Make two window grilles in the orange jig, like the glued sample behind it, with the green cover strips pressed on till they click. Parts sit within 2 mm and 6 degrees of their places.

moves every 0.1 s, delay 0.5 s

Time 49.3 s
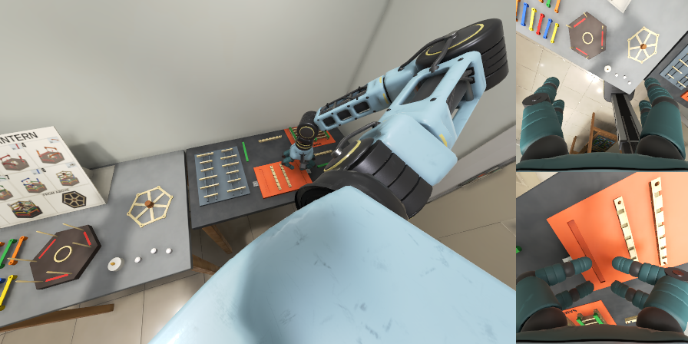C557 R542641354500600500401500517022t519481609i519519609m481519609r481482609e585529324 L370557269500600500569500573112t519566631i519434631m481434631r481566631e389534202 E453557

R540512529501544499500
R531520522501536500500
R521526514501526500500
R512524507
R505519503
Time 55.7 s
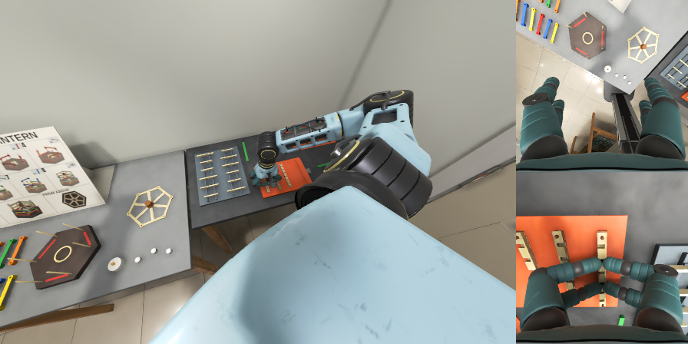C557 R508649338500600500404499473001t519492608i519509609m481509609r481492608e577560331 L370557269500600500569500573112t519566631i519434631m481434631r481566631e389534202 E453557

R500499499t500501500r500502499
Ri500499500m500499500r500501500
Rt500499500i500501500m500501500r500499500
R500497499t500497499i500504500m500504500r500497499
R500490501t500494500i500506500m500506500r500494500
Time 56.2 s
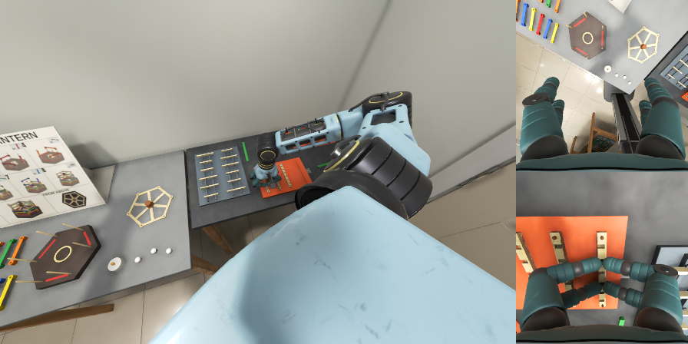C557 R508650338499600500404499473001t519492608i519509608m481509608r481492608e576561331 L370557269500600500569500573112t519566631i519434631m481434631r481566631e389534202 E453557

R501482506t500491500i500509500m500509500r500491500
R503476522t500492501r500492501
R506476540i500505501m500505501
R509481559
R511486572500499500500
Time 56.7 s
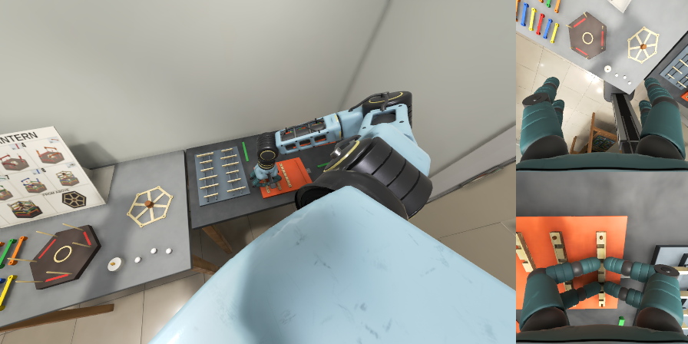C557 R508649338499600500404499473004t519490608i519510608m481510608r481490608e576561331 L370557269500600500569500573112t519566631i519434631m481434631r481566631e389534202 E453557

R512493581i500501500m500501500
R512497585
R511499586501499500500
R510501585e464528511
R509508578
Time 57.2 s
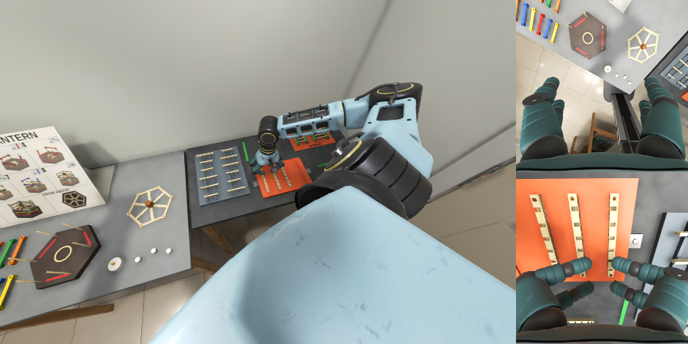C557 R509642351500600500404500472021t519481609i519518609m481518609r481482609e577556332 L370557269500600500569500573112t519566631i519434631m481434631r481566631e389534202 E453557

R509516567
R507523546
R504525526
R502519510
hold
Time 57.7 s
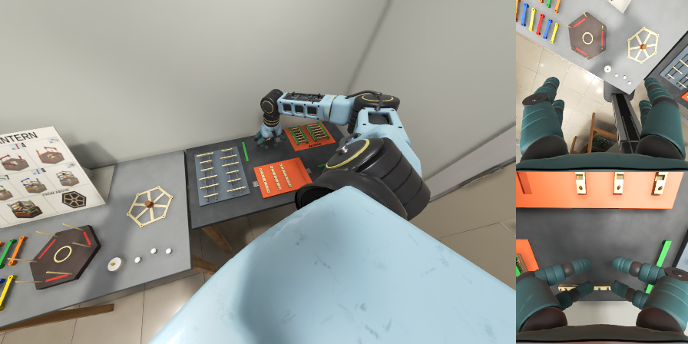C557 R513641384499600499404499471022t519481609i519519609m481519609r481481609e570563334 L370557269500600500569500573112t519566631i519434631m481434631r481566631e389534201 E453557

hold
hold
hold
hold
R501504499
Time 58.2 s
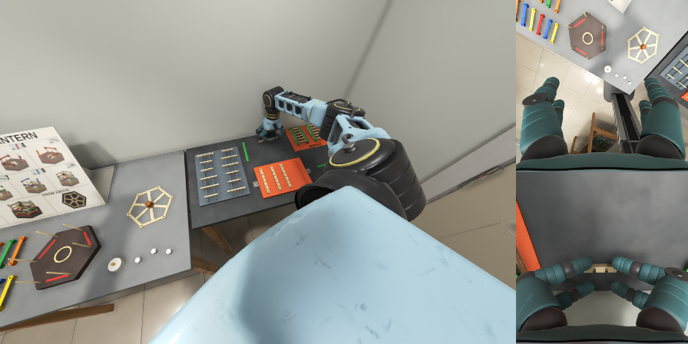C557 R516649399499600499404499471022t519481609i519519609m481519609r481481609e556572337 L370557269500600500569500573112t519566631i519434631m481434631r481566631e389534201 E453557

R502508499
R502510499
R501509499
R501506498
R501503497
R502500494
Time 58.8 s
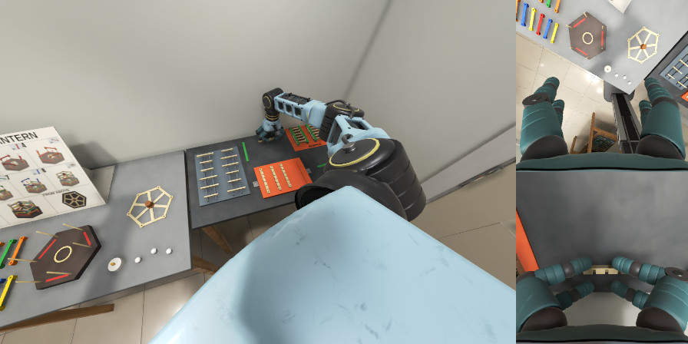C557 R516650400500600500404500471022t519481609i519519609m481519609r481481609e555572337 L370557269500600500569500573112t519566631i519434631m481434631r481566631e389534201 E453557

R503499491
R503498489
R503498488
R503499490
R503499491
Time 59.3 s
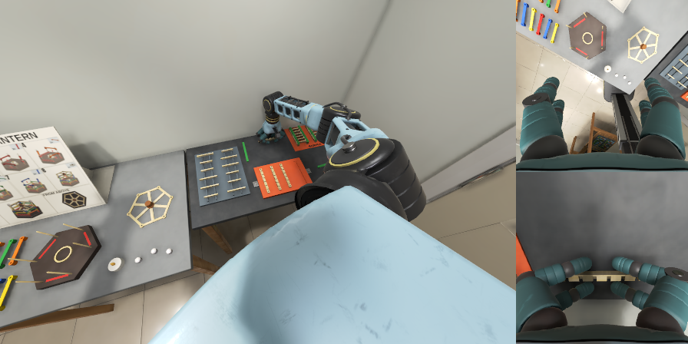C557 R516653400500600500404500471022t519481609i519519609m481519609r481481609e554574336 L370557269500600500569500573112t519566631i519434631m481434631r481566631e389534201 E453557

R502497495
R501494498
R499488500500504500500
R499484500500509500500
R498485500500522500500
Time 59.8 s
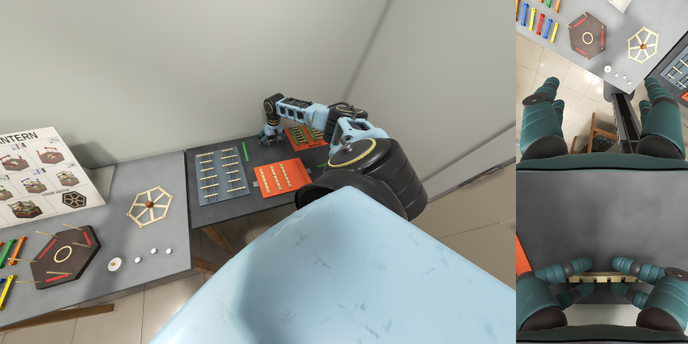C557 R517653396500600500404500471022t519481609i519519609m481519609r481481609e558573336 L370557269500600500569500573112t519566631i519434631m481434631r481566631e389534201 E453557

R498490499500533500500
R498495499500542500500
R498497498500546500500
R498498498500548500500
R498498498500549500500
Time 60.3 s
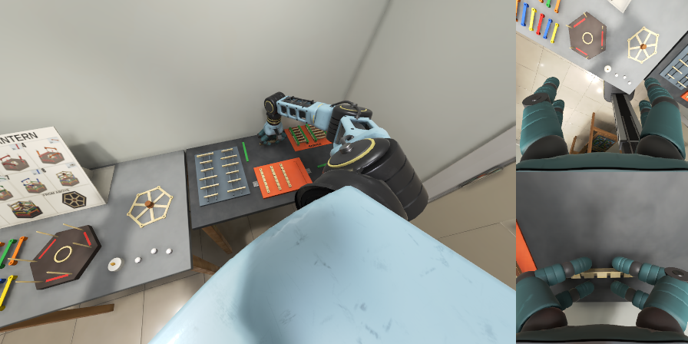C557 R517651396500600500403500474022t519481609i519519609m481519609r481481609e560571335 L370557269500600500569500573112t519566631i519434631m481434631r481566631e389534201 E453557

R498498499500549500500
R498498499500548500500
R498499499500548500500e496501501
R498500499500547500500
R498501499501544500500
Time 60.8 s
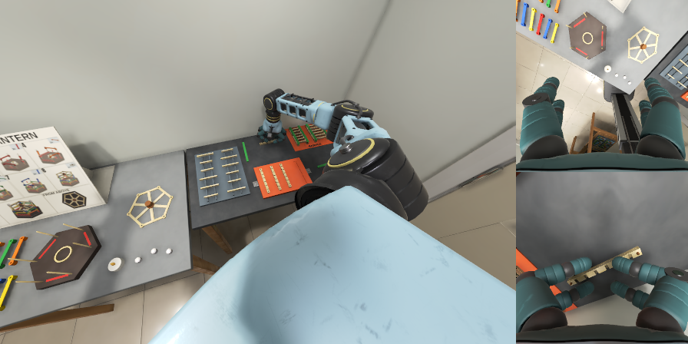C557 R517648396500600500403500526022t519481609i519519609m481519609r481481609e560571335 L370557269500600500569500573112t519566631i519434631m481434631r481566631e389534201 E453557

R497503499501539500500
R498502499501527500500
R499501499
hold
hold
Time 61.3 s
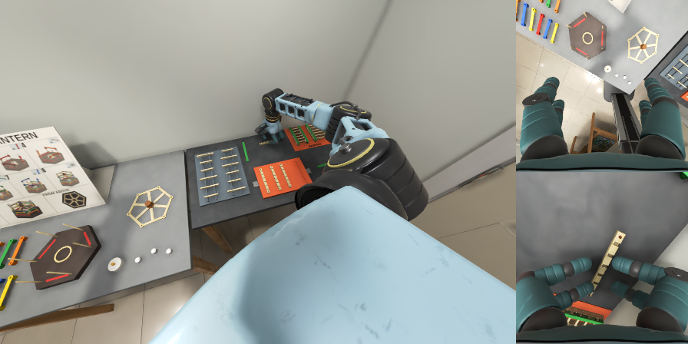C557 R516648396500600500439500579022t519481609i519519609m481519609r481481609e559572335 L370557269500600500569500573112t519566631i519434631m481434631r481566631e389534201 E453557

hold
hold
R500503499t500501499i500498499m500498499r500502499
R501507500t500505497i500493496m500493496r500507496
R500510500t500502499i500497499m500497499r500503499
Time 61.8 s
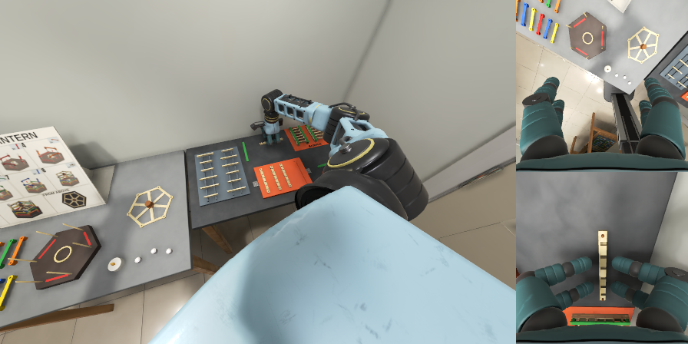C557 R516649396500600501470500596022t519481609i519519609m481519609r481481609e558573335 L370557269500600500569500573112t519566631i519434631m481434631r481566631e389534201 E453557

R500509500t500505498i500492496m500492496r500508496
R500506499t500500501i500499501m500499501r500500501
Rt500503499i500495498m500495498r500505498
Rt500499502i500503503m500503503r500496503
hold
Rr500496503
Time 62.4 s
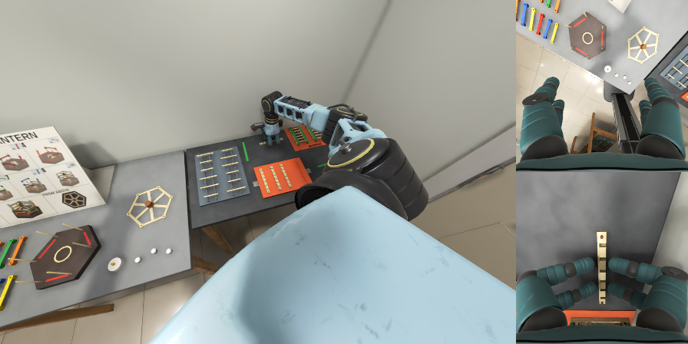C557 R516651396500600501471500596015t519484607i519515607m481515607r481486607e557574335 L370557269500600500569500573112t519566631i519434631m481434631r481566631e389534201 E453557

hold
Rt500505501i500496501m500496501r500504501
Rt500505500i500495500
Rt500505500i500495500m500495500r500505500
Rt500505500i500495500m500495500r500505500
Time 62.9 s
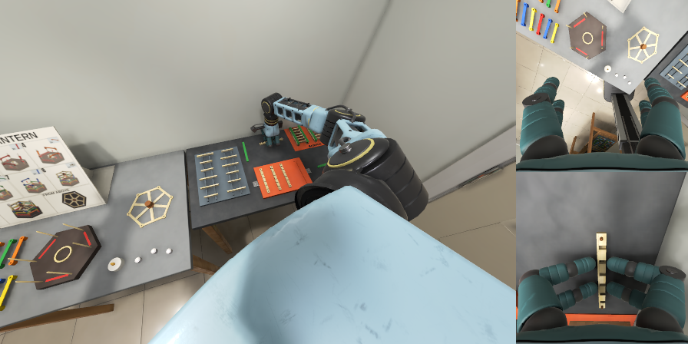C557 R516653396500600501471500596013t519485608i519514608m481514608r481486608e557575335 L370557269500600500569500573112t519566631i519434631m481434631r481566631e389534201 E453557

Rt500501500i500499500m500495500r500505500
R500498499i500499499m500499499r500501499
R500497499t500502498i500496497m500497497r500503497
R500497499t500502498i500496497
R500494499t500503499i500496498m500496498r500503498
R501487498t500502499m500496498r500503498
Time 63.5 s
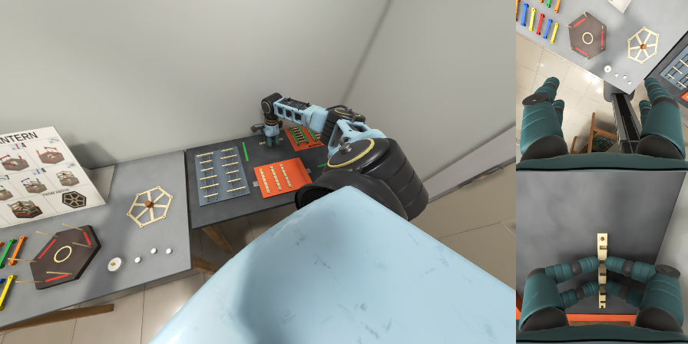C557 R516653396500600501471500596004t519490609i519510609m481510609r481489609e557575335 L370557269500600500569500573112t519566631i519434631m481434631r481566631e389534201 E453557

R502478496500498500500i500496498r500504498
R508471487500487500500i500496497
R515469477500475500500m500496497
R524474465499464500500t500503498r500504497
R529481456499458500500
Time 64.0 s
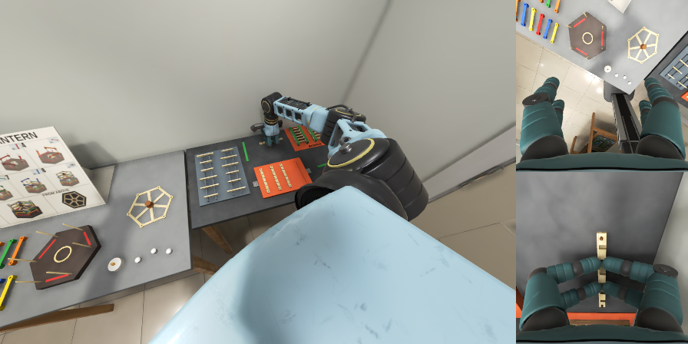C557 R516652396500600501471500596001t519492608i519508608m481508608r481491608e557574335 L370557269500600500569500573112t519566631i519434631m481434631r481566631e389534201 E453557

R531489451499455500500
R532494448498453500500
R533497447498453500500
R534497447498453500500
R535498447498454500500e510439489
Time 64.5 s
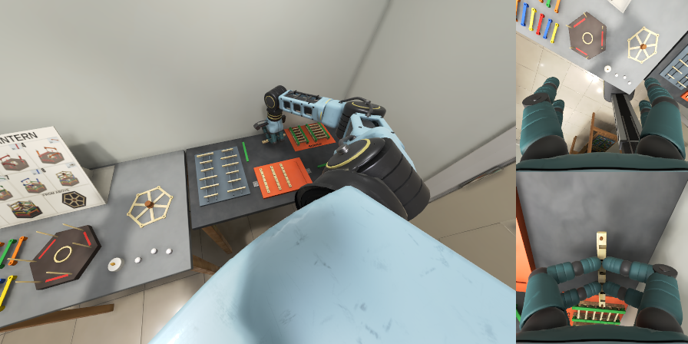C557 R519642391500600502452499588000t519492609i519508608m481508609r481492609e567567334 L370557269500600500569500573112t519566631i519434631m481434631r481566631e389534201 E453557

R536499447498454500500e507446487
R536502447498454500500e505454486
R535506448499455500500e500462489
R528514457499463500500e498480495
R520520468499473500500e500496499
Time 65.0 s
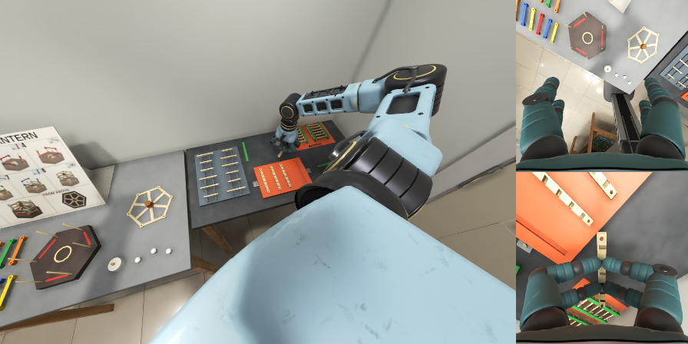C557 R531640373500600502410499544000t519492609i519508608m481508609r481492609e581544330 L370557269500600499569500573112t519566631i519434631m481434631r481566631e389534201 E453557

R511519481499485500500e499507503
R506515490e500510503
R502509496
R501505498
R500502498
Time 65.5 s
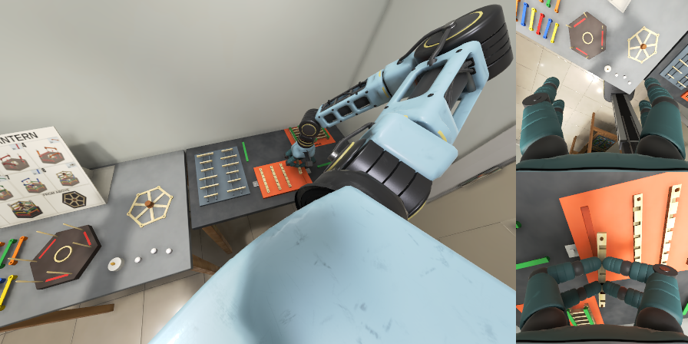C557 R543641354499600501401500485000t519492609i519508608m481508609r481492609e582526326 L370557269500600500569500573112t519566631i519434631m481434631r481566631e389534202 E453557

hold
hold
hold
R501500499
R501501499
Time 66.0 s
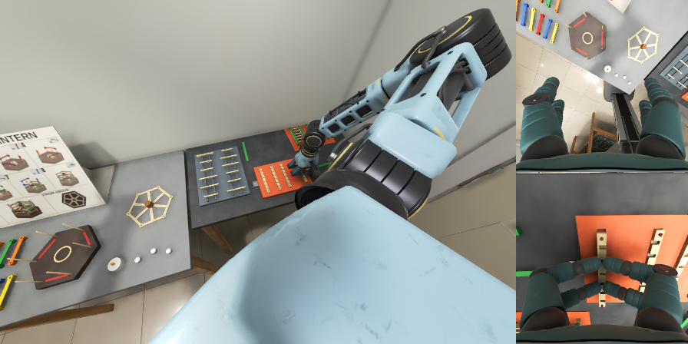C557 R546647349499600500404499473000t519492609i519508608m481508609r481492609e582528326 L370557269500600500569500573112t519566631i519434631m481434631r481566631e389534202 E453557

R501503498
R500503498
R500503498
R500503499
R500503499
hold
R500502499
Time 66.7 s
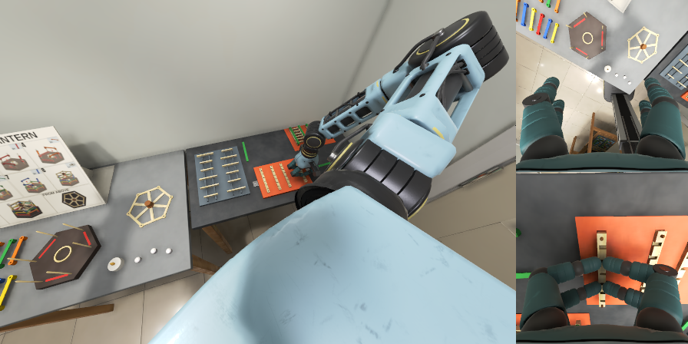C557 R546648349499600500404499473000t519492609i519508608m481508609r481492609e582528326 L370557269500600500569500573112t519566631i519434631m481434631r481566631e389534202 E453557

R500502499
hold
R500501499
hold
hold
